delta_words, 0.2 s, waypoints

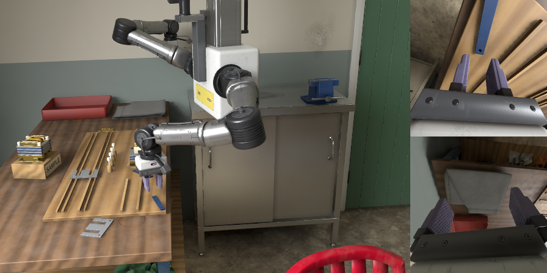R -191 421 2354, 0 100 0, 35 0 -94, 94. L -188 647 1305, 0 100 0, -92 0 -39, 30. Base. Camera 703, -1 35 94, 100 2 0

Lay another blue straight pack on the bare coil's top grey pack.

L left 2 down 29 away 2 tipaway 0 B500500500
